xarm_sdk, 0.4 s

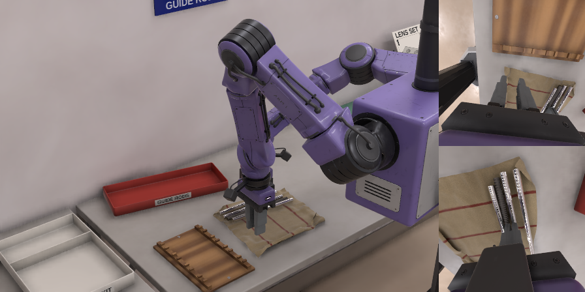R 484 64 825, 0 0 -100, 97 -25 0, 3. L 349 212 881, 0 -1 -100, 98 -20 1, 24. Base. Camera -566 1211 1815, 64 -61 -46, -70 -71 -2
right.set_servo_cartesian([483.8, 64.3, 824.9, -179.8, 0.0, 75.4])
right.set_gripper_position(24)
left.set_servo_cartesian([349.0, 212.2, 880.5, 179.7, 0.3, 78.7])
left.set_gripper_position(215)
base.move(0.0, 0.0, 0.0)

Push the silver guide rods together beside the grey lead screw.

right.set_servo_cartesian([481.7, 65.0, 830.5, -179.8, 0.0, 75.5])
right.set_gripper_position(115)
left.set_servo_cartesian([349.1, 212.4, 880.2, 179.7, 0.3, 78.7])
base.move(-0.2, 0.0, 0.0)
